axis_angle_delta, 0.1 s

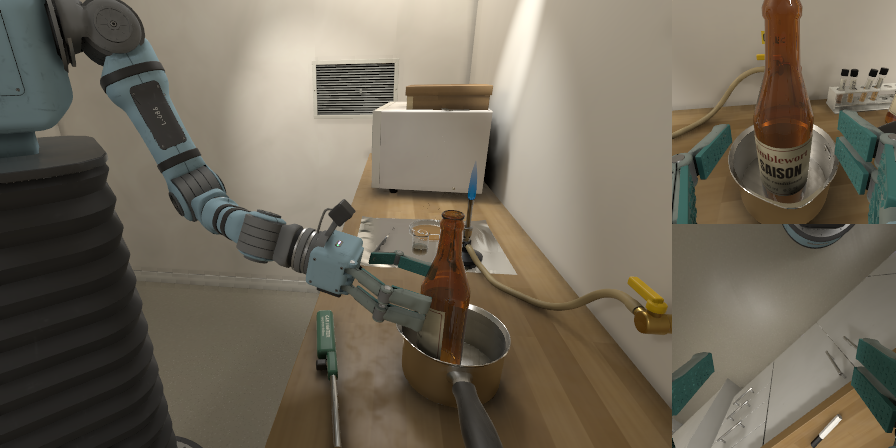R 553 -212 226, 0 0 -100, 0 100 0, 120. L 545 439 125, 78 59 -22, 60 -80 0, 96. Camera 817 106 383, -75 54 -37, 59 81 -2

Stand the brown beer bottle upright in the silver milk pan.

right position: 0.0 0.0 0.0; rotation: -0.39 -0.90 -0.19 0.1
left position: -2.5 -1.9 2.6; rotation: 0.67 -0.67 0.32 0.6
